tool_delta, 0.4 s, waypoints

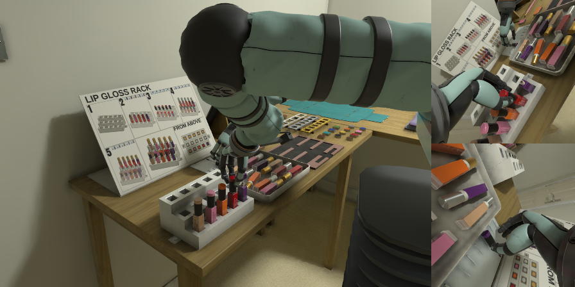R 16 422 945, -28 93 24, -66 0 -75, 25, tips 12 21 105, 18 59 106, 3 58 106. L 41 361 671, 0 100 -1, 53 -1 -85, 10, tips 13 -28 104, 19 -51 106, 3 -51 105. Base. Camera 466, 0 37 93, 100 0 0

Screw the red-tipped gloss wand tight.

R500500500500500500501t500500500i500501500m500500500 L501501501501501578490t500488496i499509497m500504499 B500500500
